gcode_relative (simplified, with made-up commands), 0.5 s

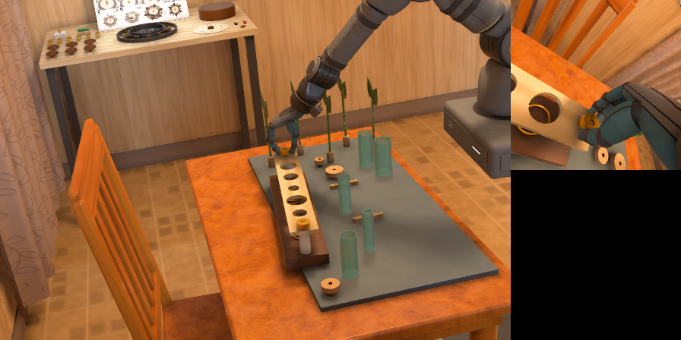R 564 -122 115, 0 0 -100, 94 -34 0, 21, tips 13 22 105, 18 55 105, 3 54 105. Base. Camera 752 1483 845, -6 -90 -43, -99 12 -11

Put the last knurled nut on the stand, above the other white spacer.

G91 G1 X0.2 Y0.8 Z-1.8 A-0.3 B0.1 C-16.4 S5.5
